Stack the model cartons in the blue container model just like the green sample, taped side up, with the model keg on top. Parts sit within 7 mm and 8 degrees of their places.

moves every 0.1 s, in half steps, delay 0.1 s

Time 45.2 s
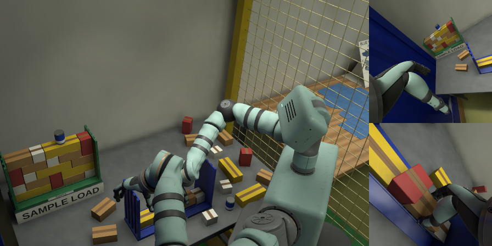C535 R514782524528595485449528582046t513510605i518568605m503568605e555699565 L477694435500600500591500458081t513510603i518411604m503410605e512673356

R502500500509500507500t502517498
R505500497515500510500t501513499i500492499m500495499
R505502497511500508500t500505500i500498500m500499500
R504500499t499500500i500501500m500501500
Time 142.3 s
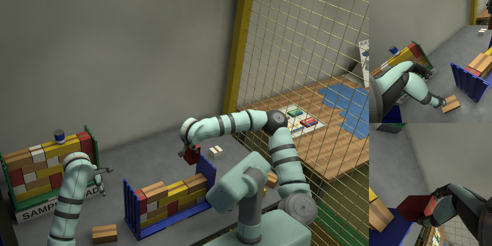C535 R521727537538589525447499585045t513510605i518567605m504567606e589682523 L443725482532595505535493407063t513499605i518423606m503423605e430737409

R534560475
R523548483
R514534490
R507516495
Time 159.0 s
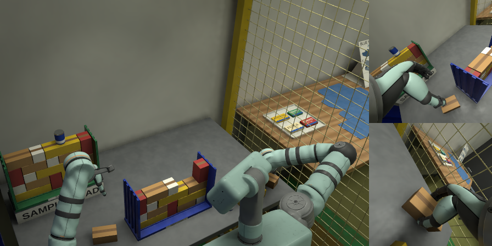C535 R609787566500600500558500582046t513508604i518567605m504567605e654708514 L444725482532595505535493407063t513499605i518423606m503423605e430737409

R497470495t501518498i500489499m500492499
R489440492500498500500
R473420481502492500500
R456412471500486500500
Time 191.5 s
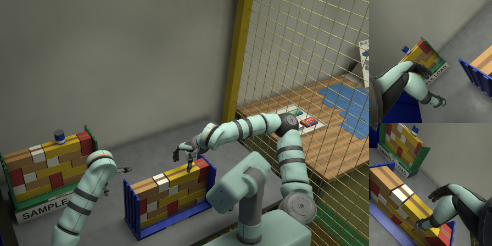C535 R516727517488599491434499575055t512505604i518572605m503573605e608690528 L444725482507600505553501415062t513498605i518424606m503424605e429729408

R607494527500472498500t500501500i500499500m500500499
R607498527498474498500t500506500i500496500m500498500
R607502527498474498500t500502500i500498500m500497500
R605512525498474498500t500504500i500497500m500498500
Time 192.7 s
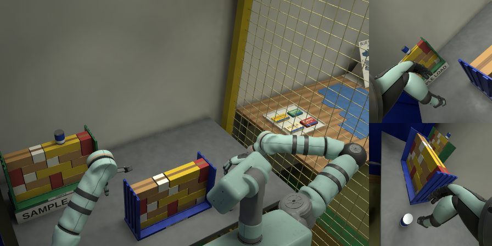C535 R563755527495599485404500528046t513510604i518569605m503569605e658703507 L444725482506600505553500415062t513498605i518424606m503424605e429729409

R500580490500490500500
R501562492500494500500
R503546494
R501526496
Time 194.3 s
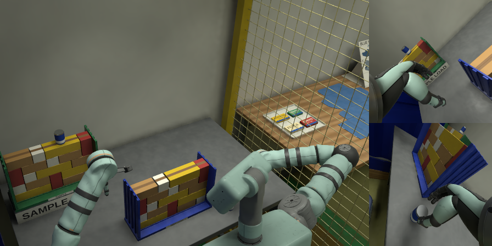C535 R563775525497599485402500521046t513510604i518569605m503569605e655710513 L444725482506600505553501415062t513498605i518424606m503424605e429729408

R500534498t500509500i500492500m500492500
R500534498t500512500i500488500m500488500
R501524496t500511500i500488500m500488500
R501512496t500501500i500499500m500499500
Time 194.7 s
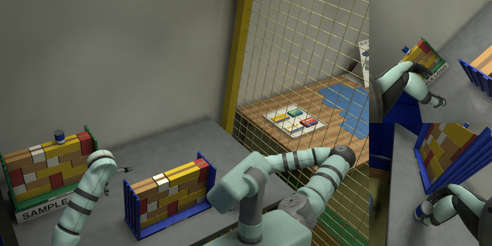C535 R563783525497599485402500521033t513516605i518562605m503562605e654713515 L444725482506600505553500415062t513498605i518424606m503424605e429729408

R500504498t500506498i500498499m500500499
R500502498t501514496i499495498m500499498
Rt501516496i499492498m500496498
Rt501515497i499490498m500494499
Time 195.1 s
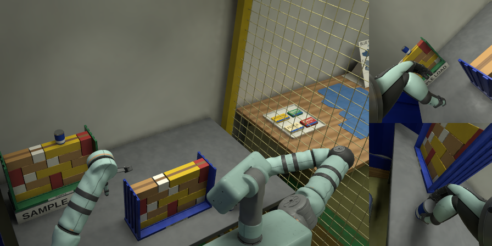C535 R563785525497599485402500521028t513519604i518560605m503560605e654714516 L444725482506600505553501415062t513498605i518424606m503424605e429729408

R500492498t501514497
R500470498
R500442498500502500500
R498416498500506500500
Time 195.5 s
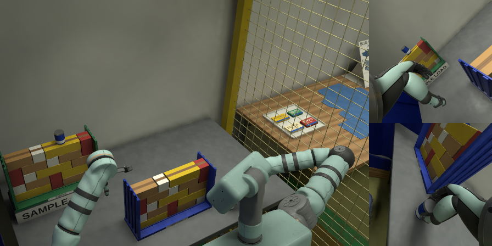C535 R563782525497599485402500521027t513520604i517559605m503559605e654713515 L444725482506600505553500415062t513498605i518424606m503424605e429729408

R496400497500512502500
R496396497500518502500
R496396499500522500500
R494396499500526500500
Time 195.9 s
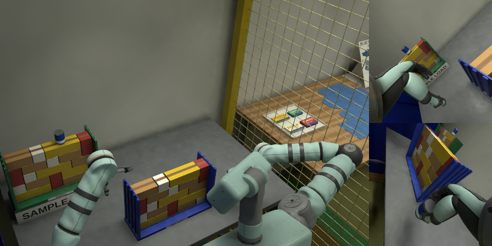C535 R562759525495599485405500532027t513520604i517559605m503559605e658704508 L444725482506600505553501415062t513498605i518424606m503424605e429729408

R492396499500528500500
R484398497500528500500
R474402496500528500500e469486528
R458410495500526500500
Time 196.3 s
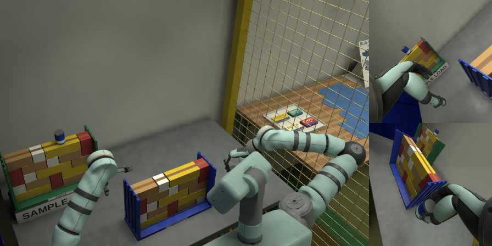C535 R560739525492599487413500549027t513520604i517559605m503559605e657702509 L444725482506600505553501415062t513498605i518424606m503424605e429729409

R442420495500526500500
R424440492500528500500
R412458490500528502500
R404474491500528502500
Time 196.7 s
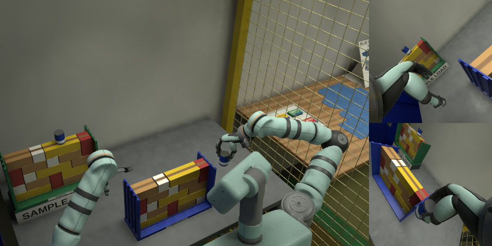C535 R547722524490599488425500566027t513520604i517559605m503559605e641697520 L444725482506600504553501415062t513498605i518424606m503424605e429729409

R400486490502528500500
R402498491502524502500
R406508491502520502500
R422522492502516502500
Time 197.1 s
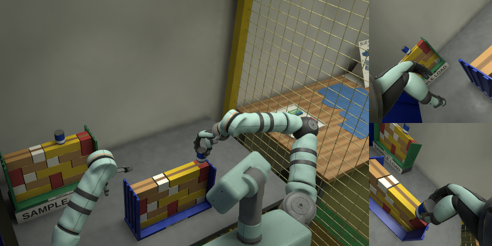C535 R525719522488599490440501580027t513520604i517559605m503559605e616690527 L444725482506600505553500415062t513498605i518424606m503424605e429729408

R440532495500510502500
R466534497500504502500
R486532498t500515497m501494498
R498518500
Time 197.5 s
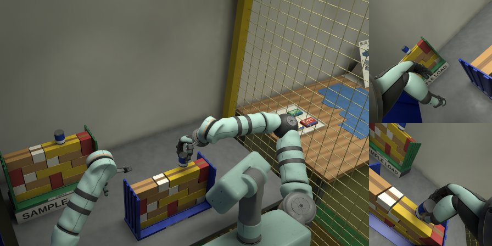C535 R511725521487599492447500585027t513520604i517559605m503559605e601690528 L444725482507600505553500415062t513498605i518424606m503424605e429729408

hold
hold
R502498498
hold
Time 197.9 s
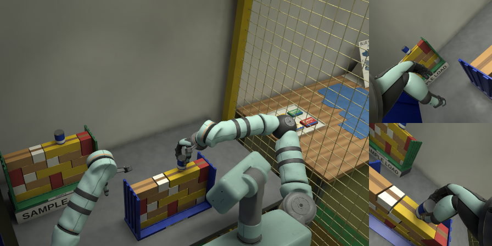C535 R510728521487599492446500584027t512519605i517559605m503559605e600691529 L444725482506600505553501415062t513498605i518424606m503424605e429729408

hold
R504498499
hold
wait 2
R502506500
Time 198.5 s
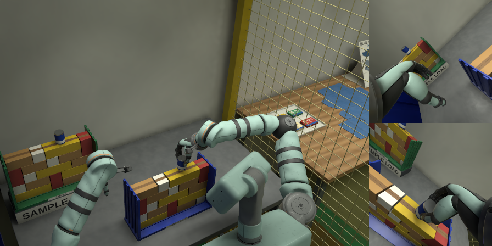C535 R511728521487599492446500584027t512519605i517559605m503559605e600691529 L444725482507600505553501415062t513498605i518424606m503424605e429729408

R502514500
R502512498
R502510498t500511497i500493498m500496498
R502506498t500504499i500498499m500499499
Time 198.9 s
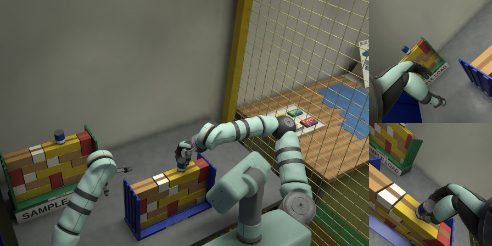C535 R510731521487599492446500584027t512519605i517559605m503559605e600692529 L444725482507600505553500415062t513498605i518424606m503424605e429729408

R502502498t500499500i500501500m500501500
Rt500499500i500502500m500501500
Rt500498500i500502500m500502500
Rt500498500i500502500m500502500
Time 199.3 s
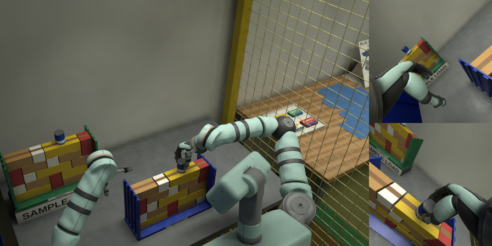C535 R510732521487599492446500584031t512517605i518561605m503561605e600693529 L444725482506600505553501415062t513498605i518424606m503424605e429729408

Rt500494500i500505500m500506500
Rt500492500i500507500m500507500
hold
Rt501496500
Rt501500500i500500501m500499500
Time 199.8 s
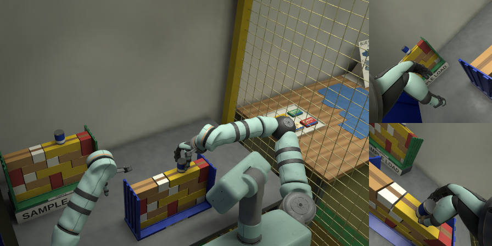C535 R510732521487599492446500584044t512511605i518568605m503568605e600693529 L444725482507600505553500415062t513498605i518424606m503424605e429729408

R502480498t501496500i500505500m500505500
R502456498t500490500i500510500m500510500
R512440502t500485500i500515500m500516500
R523430510t500483499i500517499m500517500
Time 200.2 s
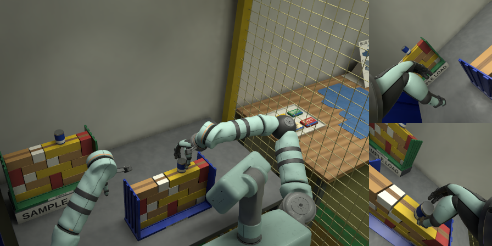C535 R510728521487599492446500584053t513507605i518572605m503572605e600691529 L444725482507600505553500415062t513498605i518424606m503424605e429729408

R542432519
R562442528
R575454536
R579466539
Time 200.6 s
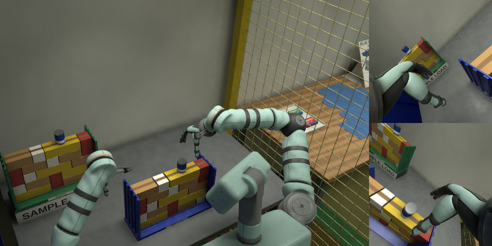C535 R519714525487599492446500584080t513491604i518589604m503589605e609687526 L444725482507600505553501415062t513498605i518424606m503424605e429729408

R573476536
R562480528
R549484522
R536488516
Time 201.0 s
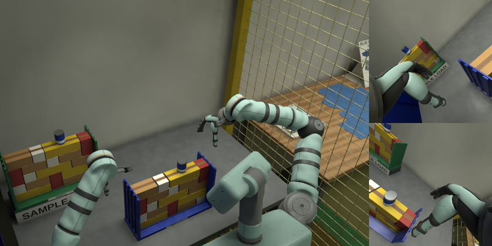C535 R534708534486599492446500584080t513490603i518589604m503589605e624689524 L444725482507600505553501415062t513498605i518424606m503424605e429729408

R521492507
hold
R502496498
hold
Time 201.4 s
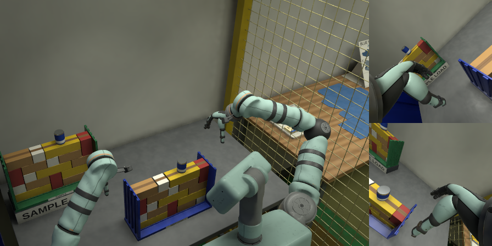C535 R539707536486599492446500584080t513490603i518589604m503589605e628690523 L444725482506600505553501415062t513498605i518424606m503424605e429729408

hold
R502498498
hold
hold
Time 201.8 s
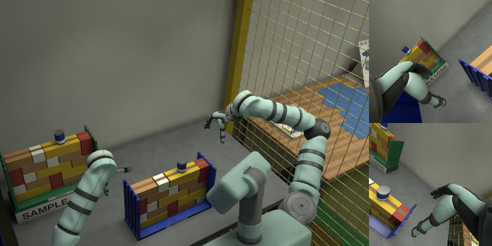C535 R539707536487599492446500584080t513490603i518589604m503589605e628690523 L444725482506600505553501415062t513498605i518424606m503424605e429729408

hold
hold
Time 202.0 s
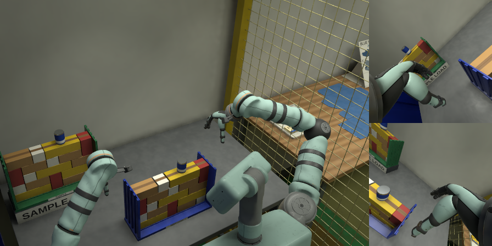C535 R539707536487599492446500584080t513490603i518589604m503589605e628690523 L444725482506600505553501415062t513498605i518424606m503424605e429729408

hold
hold
hold
hold
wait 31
done
